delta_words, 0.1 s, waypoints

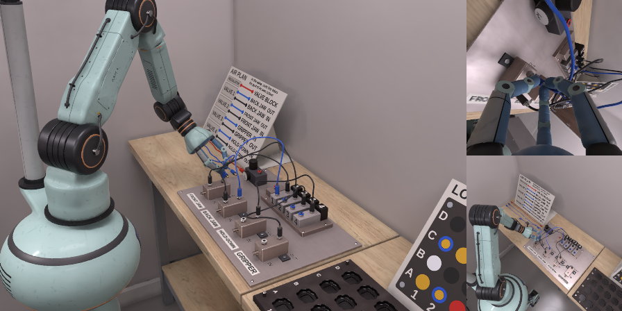R -48 665 1276, 64 69 -34, 45 -69 -56, 9, tips 0 -17 147, 9 5 146, -9 5 146. Camera 755, -1 44 90, 100 2 0

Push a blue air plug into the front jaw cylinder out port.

R right 1 down 6 tipleft 1 close 9t500500500i494499497m506499497
